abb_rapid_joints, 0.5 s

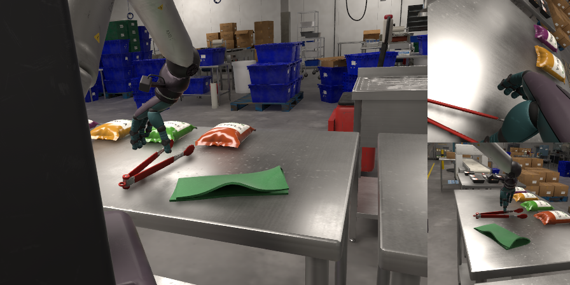R joints 42 37 6 90 43 50 -101, 535 -217 53, 0 0 -100, 80 60 0, 88, tips 15 -5 125, 21 99 125, 4 98 126, -13 99 122, -28 99 105. Torso joints 677. Camera -332 -66 297, 90 -33 -27, -36 -93 -7
MoveAbsJ [41.6,37.3,6.3,89.8,42.9,50.2,-101.2], vmax, fine, tool0;
g_MoveTo 88.3;
Set_thumb [14.6,-5.1,124.6];
Set_index [21.2,98.6,125.3];
Set_middle [3.8,97.9,125.6];
Set_ring [-12.6,98.6,121.8];
Set_little [-27.7,98.8,105.3];
Set_torso [677.2];

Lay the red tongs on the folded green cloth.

MoveAbsJ [44.3,34.2,5.5,90.5,42.0,54.1,-101.7], vmax, fine, tool0;
g_MoveTo 87.7;
Set_thumb [14.7,-4.1,124.5];
Set_index [21.1,97.7,125.6];
Set_middle [3.8,98.1,125.6];
Set_ring [-12.6,98.6,121.2];
Set_little [-27.6,99.2,105.3];
